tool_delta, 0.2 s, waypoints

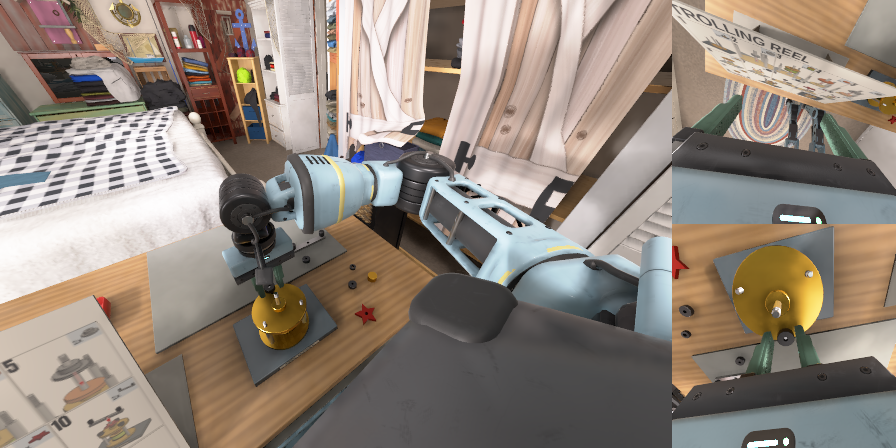R -137 396 282, 0 100 1, -80 0 -60, 30. L -426 165 -32, 0 100 0, 75 0 67, 110. Base. Head -42 39. Camera 503, 0 63 78, 100 0 0

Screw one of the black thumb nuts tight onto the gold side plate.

R500500500500500455500 L500500500 B500500500
